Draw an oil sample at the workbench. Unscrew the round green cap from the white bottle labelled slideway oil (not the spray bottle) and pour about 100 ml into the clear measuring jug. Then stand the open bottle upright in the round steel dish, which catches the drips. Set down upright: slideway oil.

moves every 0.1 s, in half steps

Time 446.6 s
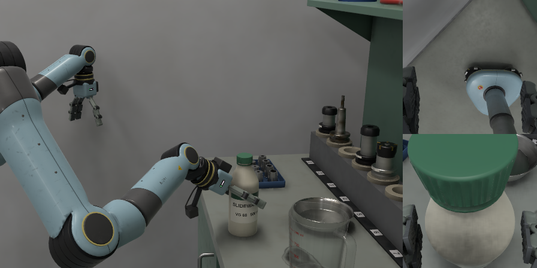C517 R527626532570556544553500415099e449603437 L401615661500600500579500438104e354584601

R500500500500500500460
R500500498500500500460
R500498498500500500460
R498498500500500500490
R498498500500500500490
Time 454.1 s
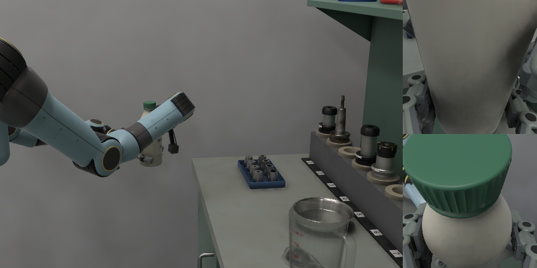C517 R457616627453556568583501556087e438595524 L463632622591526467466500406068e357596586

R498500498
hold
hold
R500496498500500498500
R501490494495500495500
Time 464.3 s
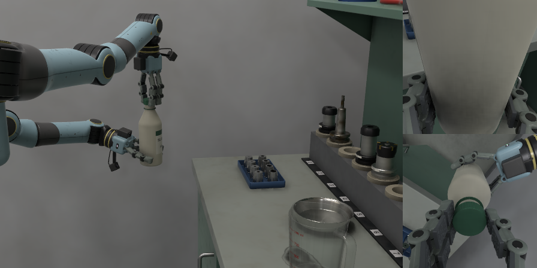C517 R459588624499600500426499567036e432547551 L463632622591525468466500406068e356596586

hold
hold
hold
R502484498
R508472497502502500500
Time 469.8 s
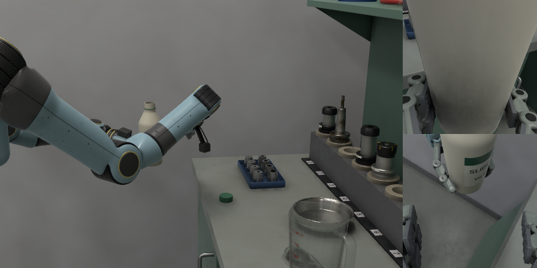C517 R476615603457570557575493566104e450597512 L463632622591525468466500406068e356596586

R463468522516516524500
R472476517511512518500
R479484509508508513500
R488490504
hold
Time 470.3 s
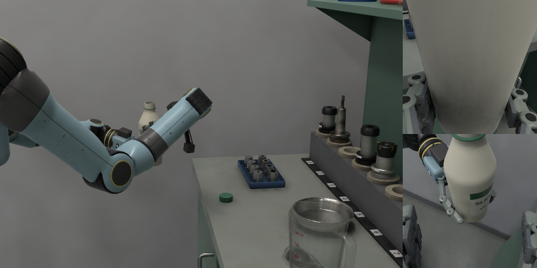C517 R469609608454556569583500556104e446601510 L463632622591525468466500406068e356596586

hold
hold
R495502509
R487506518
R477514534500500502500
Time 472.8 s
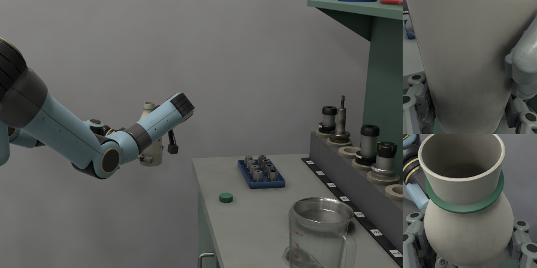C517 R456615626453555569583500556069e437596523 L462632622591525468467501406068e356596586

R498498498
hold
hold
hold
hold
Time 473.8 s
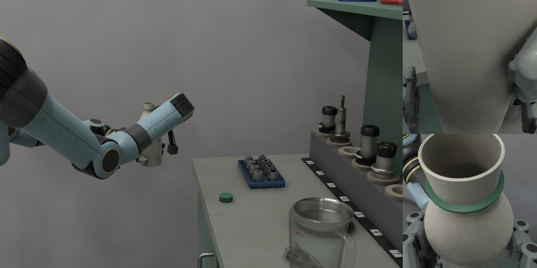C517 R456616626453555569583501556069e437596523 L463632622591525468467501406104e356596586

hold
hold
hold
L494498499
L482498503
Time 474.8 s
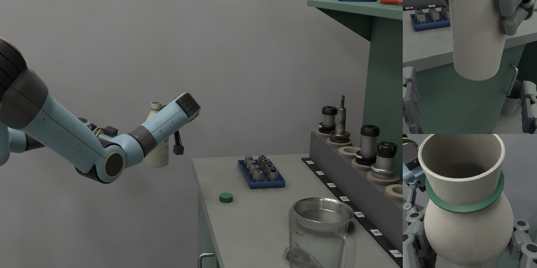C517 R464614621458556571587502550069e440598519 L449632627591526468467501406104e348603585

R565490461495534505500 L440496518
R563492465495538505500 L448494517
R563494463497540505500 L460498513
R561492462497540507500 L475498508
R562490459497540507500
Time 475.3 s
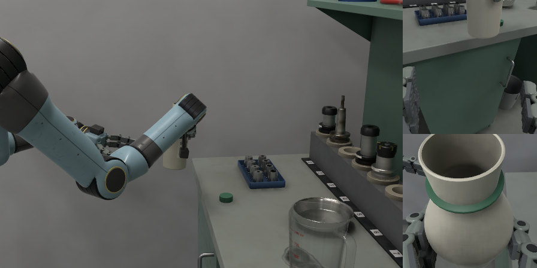C517 R480613612480557580598508518069e443603509 L439632630591525468467500406104e339607586

R560488458497538507500
R559488454497538507500
R557488452499538506500
R557488452499540506500
R557490452499540508500
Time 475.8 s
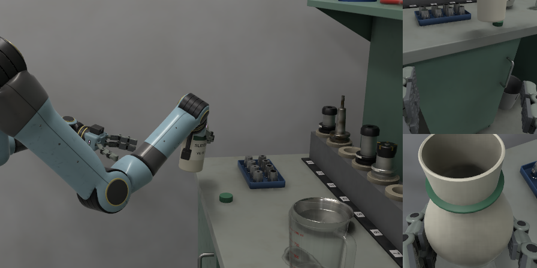C517 R496610601504558581598515484069e446607498 L439632630591525468466500406104e339607586

R557490450500538510500
R554492449502538510500
R554492447502538510500
R552494447502538512500
R552494449502536514500
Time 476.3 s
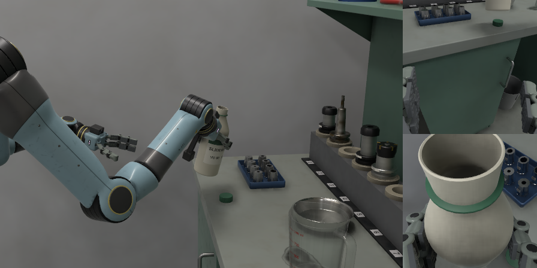C517 R510609588525559577585524454069e450608488 L439632630591525468466500406104e339607586

R551496449502538514500
R550496447502538514500
R548496444502538514500
R546494444502536514500
R546494444504536512500
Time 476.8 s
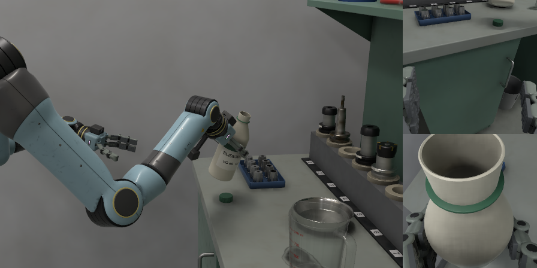C517 R523608575541562567562535430069e455606480 L439632630591525468466500406104e339607586

R546494446504538512500
R546496444504538513500
R543496442504538513500
R545498440506536513500
R545498442506536513500
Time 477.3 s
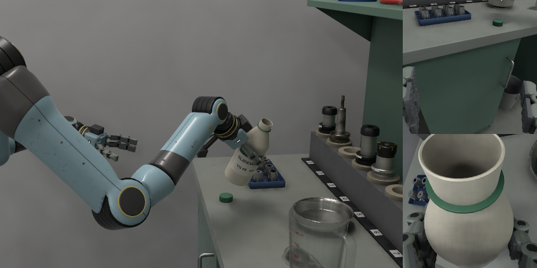C517 R535608561554564555532544416069e459604473 L439632630591525468466500406104e339607586

R543498442506538513500
R540498445506538511500
R538498445506538511500
R535498444506538511500
R533498442508538513500
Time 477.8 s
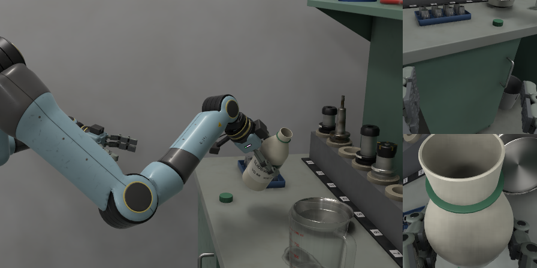C517 R546609547562568539498550414069e463600468 L439632630591525468467500406104e339607586

R533500442508536511500
R533500444508536511500
R531498444508536511500
R530498445510538511500
R528498445510538511500
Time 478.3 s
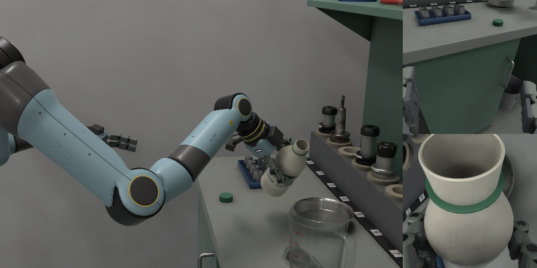C517 R554610533565572523466555424069e467596464 L439632630591525468467500406104e339607586

R526498445510538511500
R524498447510536511500
R524500447509536509500
R522498448509538509500
R522498448511538508500
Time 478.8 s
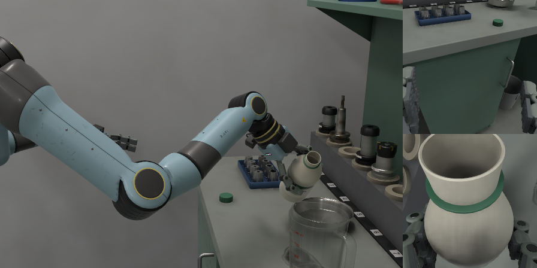C517 R561610520564577508439556444069e471592462 L439632630591525468467500406104e339607586

R520496448511538508500
R520498446511536508500
R516496451509532507500
R514496459507526505500
R508496472507520503500
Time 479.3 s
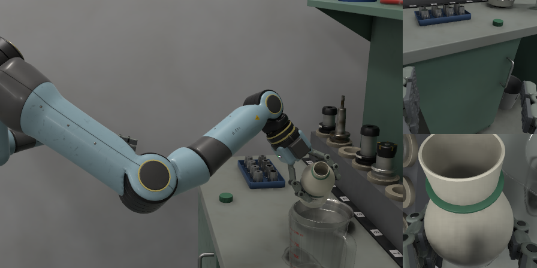C517 R566610508559580497423555468069e474587460 L439632630591525468467501406104e339607586

R503496483504512501500
hold
hold
hold
hold
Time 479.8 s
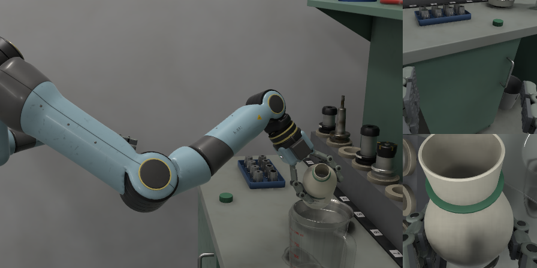C517 R567610507559581496422556471069e474587460 L439632630591525468467500406104e339607586

hold
hold
R498496502
hold
hold
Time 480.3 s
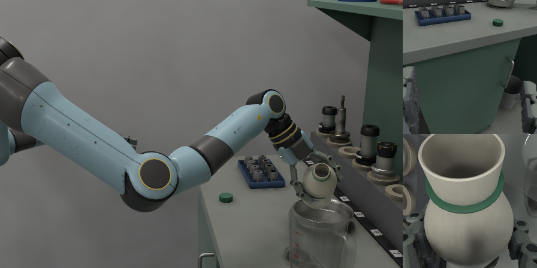C517 R567610507559581496422555471069e474587460 L439632630591525468467500406104e339607586

hold
R498496500506500499500
R501498504512500498500
R501496508519500495500
R502496510525500494500
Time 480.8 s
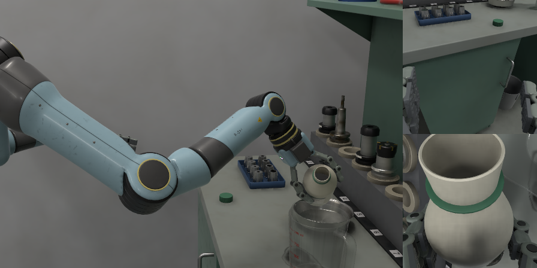C517 R567610508561579503423560477069e474586457 L439632630591525468466500406104e339607586

R502492510531500493500
R502490510535500492500
R500488510535500492500
R497488509531500493500
R499490504523500494500
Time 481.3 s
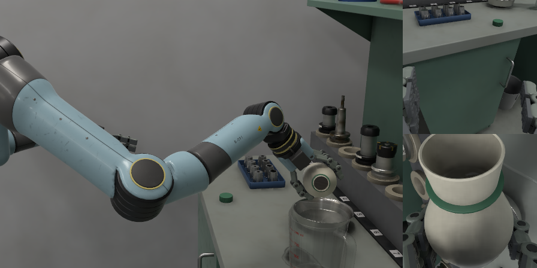C517 R567609511565572524427568495069e473583444 L439632630591525468466500406104e339607586

R498492502516500497500
hold
hold
hold
hold
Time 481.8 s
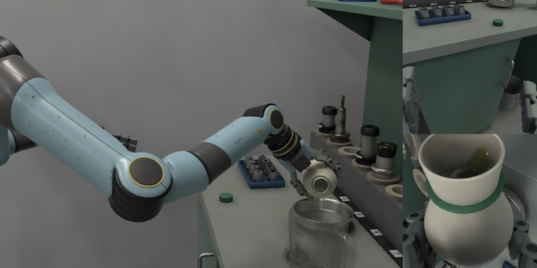C517 R567609511565571527427568498069e473581441 L439632630591525468467500406104e339607586

R498492500506500497500
R498490502512500496500
R498488500513500496500
R498490500512500498500
R498492500508500499500
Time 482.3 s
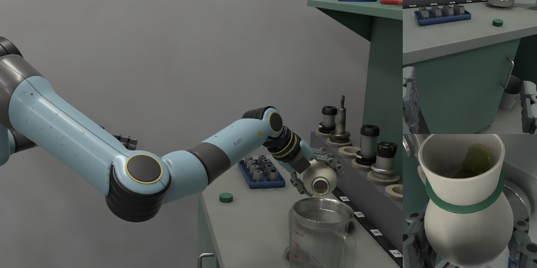C517 R568607511567567533428570503069e473579438 L439632630591525468466501406104e339607586

R498494500
hold
hold
hold
R498494500506500499500
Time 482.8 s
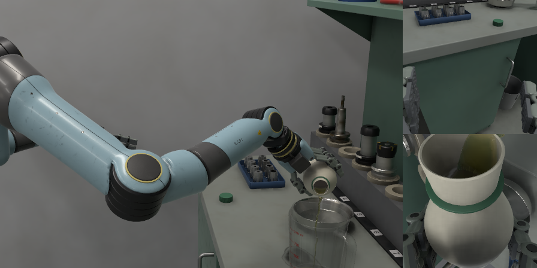C517 R568607511567567533428570504069e473579437 L439632630591525468467500406104e339607586

R498490500510500498500
R498488500512500496500
R498488500512500496500
hold
hold
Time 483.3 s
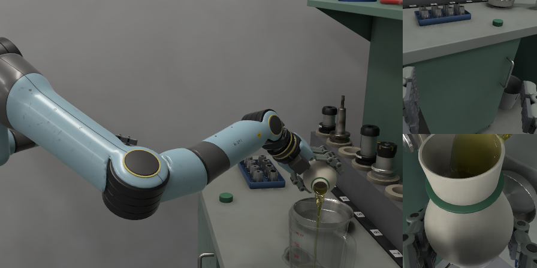C517 R567606512568562538430571510069e472576433 L439632630591525468466501406104e339607586

hold
hold
hold
R499496496
hold
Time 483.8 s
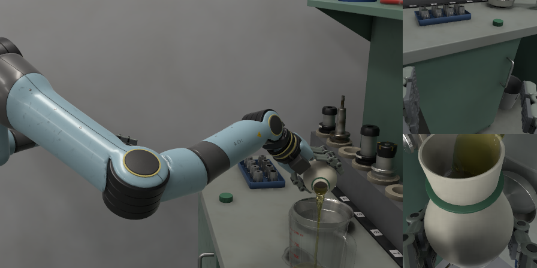C517 R568606511568562538430571509069e472576433 L439632630591525468467500406104e339607586

hold
hold
hold
hold
hold
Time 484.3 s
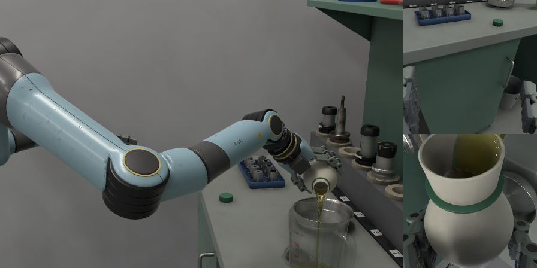C517 R568606511568563538430571509069e472576433 L439632630591525468467501406104e339607586

hold
hold
hold
hold
hold
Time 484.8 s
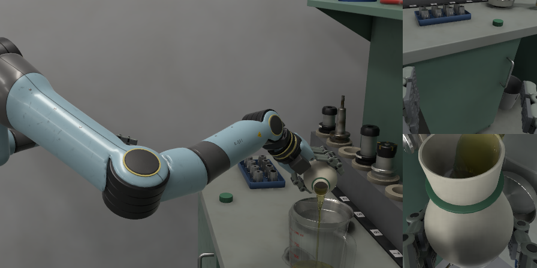C517 R568606511568562538430571509069e472576433 L439632630591525468467500406104e339607586

hold
hold
hold
R498496500
hold
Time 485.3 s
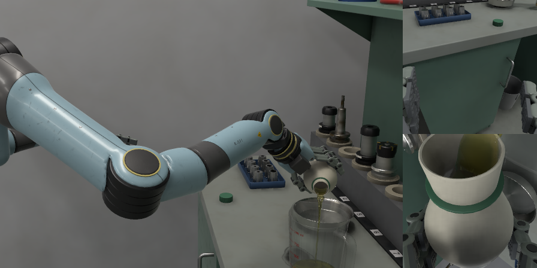C517 R568605511568562538430571509069e472576433 L439632630591525468467501406104e339607586

hold
hold
hold
R498498500502500500500
hold
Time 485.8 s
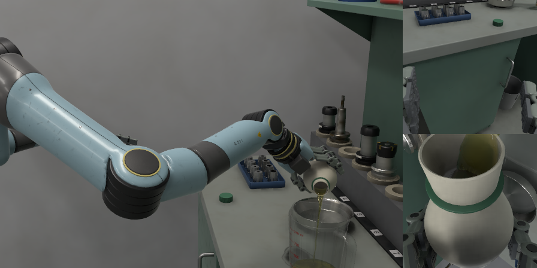C517 R568606511568562539430571510069e472576433 L439632630591525468467501406104e339607586

R498496500
hold
hold
hold
hold
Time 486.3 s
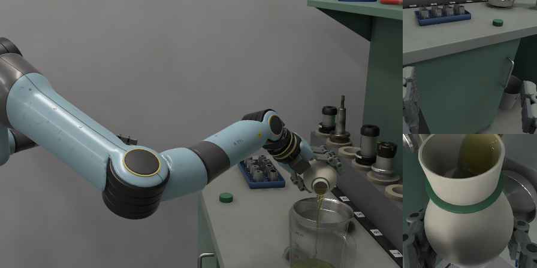C517 R568605511568562539430571510069e472576433 L439632630591525468467501406104e339607586

hold
hold
hold
hold
R500496500502500500500
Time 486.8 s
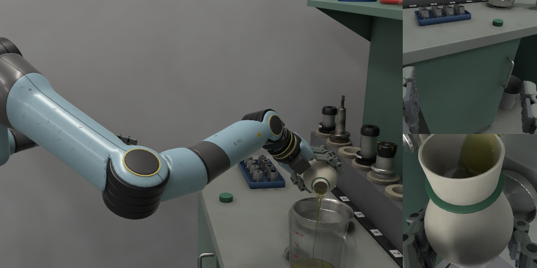C517 R568605511568562539430571510069e472576433 L439632630591525468467501406104e339607586

hold
hold
hold
R498498498
R498500498498500500500
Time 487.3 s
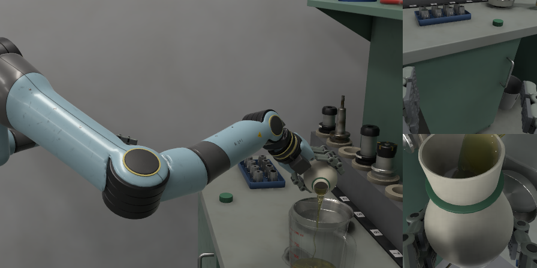C517 R568605511568562539430571510069e472575433 L439632630591525468467501406104e339607586

R498504500492500501500
R498506500484500503500
R500510498477500506500
R497512496471500507500
R497514494465500508500
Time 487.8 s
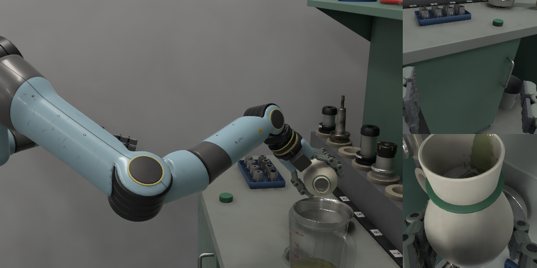C517 R568608511565571527427568497069e473580440 L439632630591525468467501406104e339607586

R494512491463500508500
R494506489463500508500
R495502485463500508500
R495498485461500508500
R498494490462496504500
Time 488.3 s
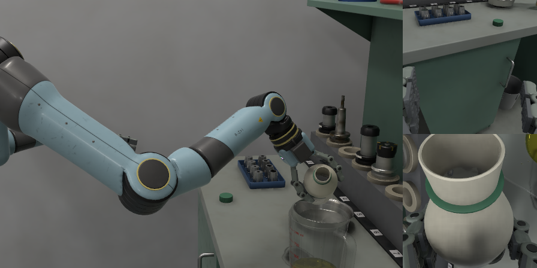C517 R567610507560580501423558474069e474586456 L439632630591525468467501406104e339607586

R505490503464490500500
R510486515465484498500
R511484520465482496500
R512484522465480496500
R512486522465480496500
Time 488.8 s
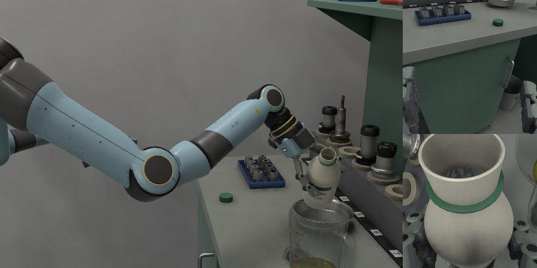C517 R570607511563576485430547447069e474588472 L439632630591525468467501406104e339607586

R511486520467482497500
R511488520467482497500
R509488521465480498500
R509488521465480498500
R509486521465482498500
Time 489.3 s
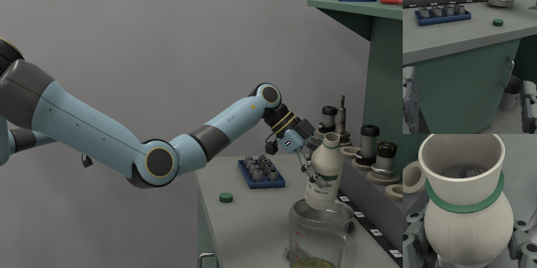C517 R573605516568569473441528424069e473587485 L439632630591525468467501406104e339607586

R508488525465482500500
R510488539467478499500
R516492558471474497500
R517498570475472496500
R514512575479472495500
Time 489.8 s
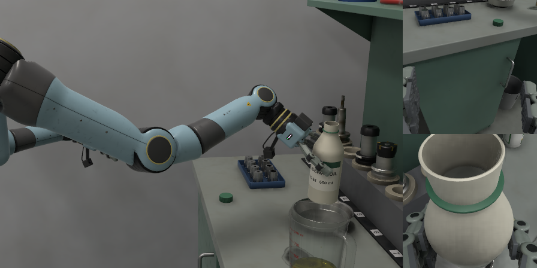C517 R576604527574560470456509410069e471584498 L439632630591525468467501406104e339607586

R509520565483476497500
R504520548488482498500
R503512528494488499500
hold
hold
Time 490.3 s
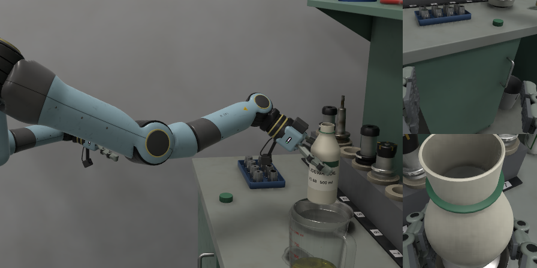C517 R578608538579556474469500405069e469582504 L439632630591525468467500406104e339607586

hold
hold
R500508500
R502520498
R502538498
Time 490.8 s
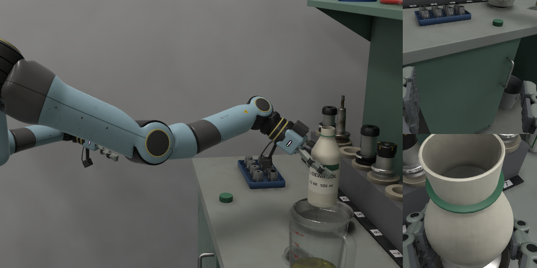C517 R578611537579556474469500405069e469582505 L439632630591525468467500406104e339607586

R502546500
R500544502
R498532502
R498524500
R498516498
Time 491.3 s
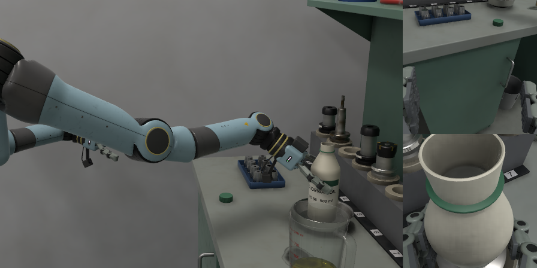C517 R579621538579556475469500405069e469581506 L439632630591525468467500406104e339607586

R498508498
hold
hold
hold
R500498500500500500531
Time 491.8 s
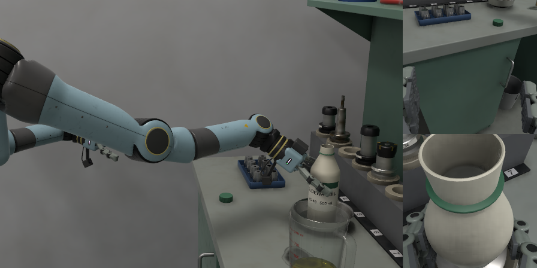C517 R579622538579556475469500405069e469581506 L439632630591525468467500406104e339607586

hold
hold
R498500498
hold
hold
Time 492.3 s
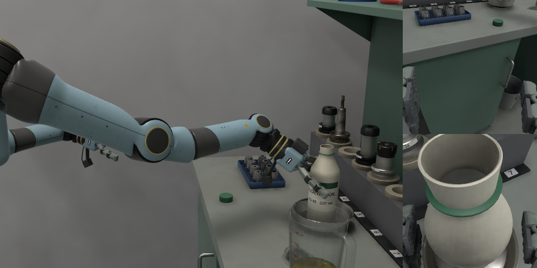C517 R579622538579556475469500405104e469581506 L439632630591525468467500406104e339607586

R494498501
R483494505
R467490511
R452486516
R442482519
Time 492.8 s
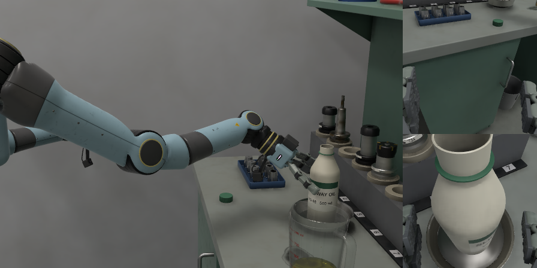C517 R571620540579556475469501405104e465587504 L439632630591525468466500406104e339607586

R436478520
R434468521
R431458521
R433450523
R436450520
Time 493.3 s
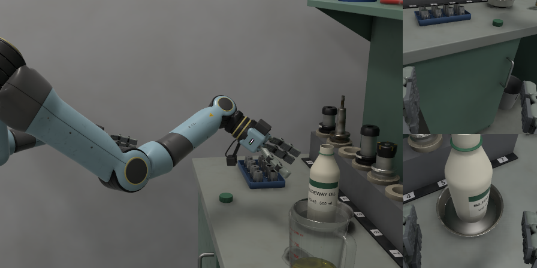C517 R555610545579556475470501405104e456597503 L439632630591525468466500406104e339607586

R448458519
R464468514
R479480507
hold
hold
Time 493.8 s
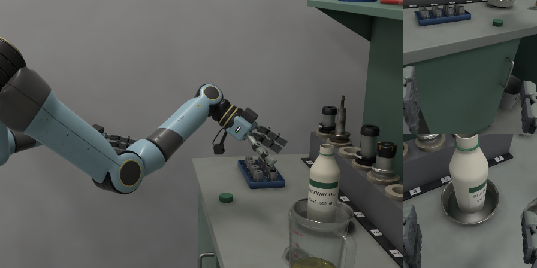C517 R548605547579556475469500405104e452599506 L439632630591525468466501406104e339607586

R500498500
hold
hold
hold
hold
